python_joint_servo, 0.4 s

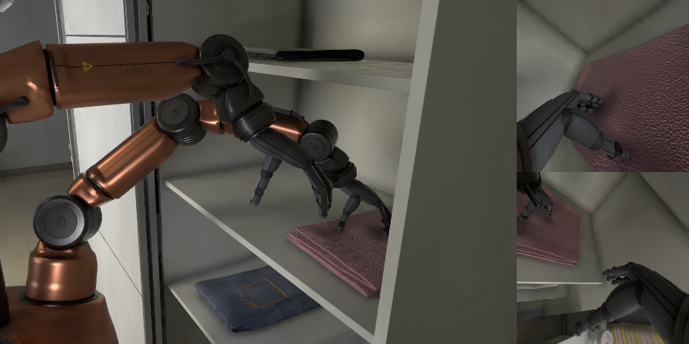R joints -34 26 5 73 -43 65 44, 514 16 1153, 0 0 -100, 100 0 0, 81, tips 13 -10 103, 18 89 104, 3 90 105, -11 90 102. L joints 15 37 21 67 -46 46 22, 648 280 1002, 0 0 -100, -99 -14 0, 81, tips 10 7 104, 18 -91 103, 4 -93 104, -10 -91 102. Torso joints 11. Camera 567 -532 1373, -17 94 -30, 98 19 3
right.servo_j([-0.585, 0.457, 0.088, 1.282, -0.745, 1.136, 0.771])
right.gripper.move(0.081)
right.move_thumb(0.013, -0.010, 0.103)
right.move_index(0.018, 0.089, 0.104)
right.move_middle(0.003, 0.090, 0.105)
right.move_ring(-0.011, 0.090, 0.102)
left.servo_j([0.269, 0.637, 0.365, 1.169, -0.807, 0.801, 0.391])
left.gripper.move(0.081)
left.move_thumb(0.010, 0.007, 0.104)
left.move_index(0.018, -0.091, 0.103)
left.move_middle(0.004, -0.093, 0.104)
left.move_ring(-0.010, -0.091, 0.102)
torso.move(0.011)

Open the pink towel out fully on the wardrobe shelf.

right.servo_j([-0.585, 0.460, 0.088, 1.277, -0.744, 1.137, 0.769])
left.servo_j([0.079, 0.571, 0.165, 1.338, -0.962, 0.834, 0.899])
left.move_thumb(0.018, 0.010, 0.104)
left.move_index(0.018, -0.087, 0.105)
left.move_middle(0.003, -0.085, 0.106)
left.move_ring(-0.010, -0.090, 0.102)
